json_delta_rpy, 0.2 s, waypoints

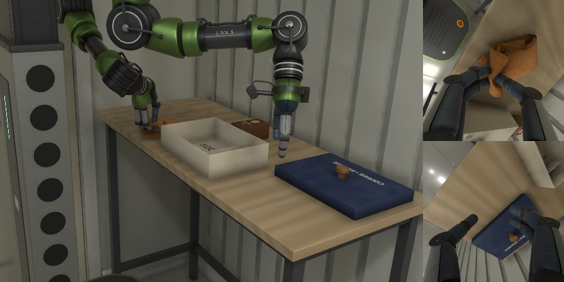R 304 -475 137, 10 14 -98, 60 78 17, 55, tips 0 -36 146, 12 35 146, -12 36 146. L 235 37 41, 35 22 -91, 76 50 42, 4, tips 0 10 143, 12 -12 145, -12 -11 145. Base. Camera -376 -1239 497, 51 79 -34, 85 -53 3

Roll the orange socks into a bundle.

{"right": {"position": {"x": 0.0, "y": -0.1, "z": -0.1}, "thumb": {"thumb_x": 0.0, "thumb_y": -0.1, "thumb_z": 0.0}, "index": {"index_x": 0.0, "index_y": 0.3, "index_z": -0.2}, "middle": {"middle_x": 0.0, "middle_y": 0.1, "middle_z": -0.1}}, "left": {"position": {"x": -6.0, "y": -4.9, "z": -1.6}, "rotation": {"roll": -2.1, "pitch": 3.6, "yaw": -0.1}, "grip": 0.19, "thumb": {"thumb_x": 0.0, "thumb_y": 14.0, "thumb_z": 2.0}, "index": {"index_x": 0.0, "index_y": -11.0, "index_z": 1.0}, "middle": {"middle_x": 0.0, "middle_y": -13.0, "middle_z": 1.0}}, "base": {"forward": 0.0, "left": 0.2, "turn_left": 0.0}}
